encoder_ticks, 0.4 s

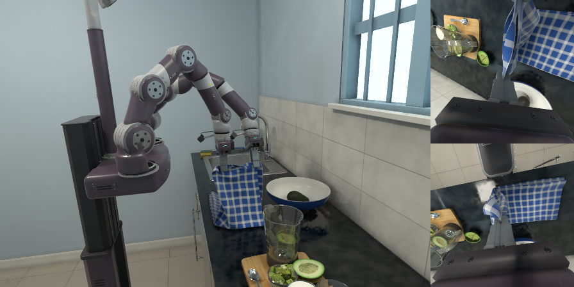R joints -32 24 19 106 0 31 32, 374 7 1149, 0 0 -100, 0 100 0, 4. L joints -10 37 23 78 38 44 -18, 513 10 1147, 0 -44 -90, 0 90 -44, 4. Torso joints 924. Camera 213 -1038 1513, 12 96 -24, 99 -14 -6
1681,2321,2261,3253,2045,2406,2414,4,1931,2467,2307,2933,2481,2553,1847,4,924

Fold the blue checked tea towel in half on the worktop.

1634,2368,2255,3202,2051,2412,2458,0,1980,2468,2323,2940,2482,2555,1793,0,924
